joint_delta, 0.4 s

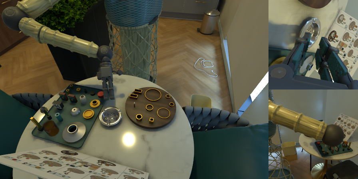R joints 72 34 70 121 2 67 5, 673 42 833, 77 30 -56, 53 19 83, 22. Torso joints 716. Camera 1153 301 1431, -67 -17 -72, -22 97 -3

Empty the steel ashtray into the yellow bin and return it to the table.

R495504502502501507497500 T499
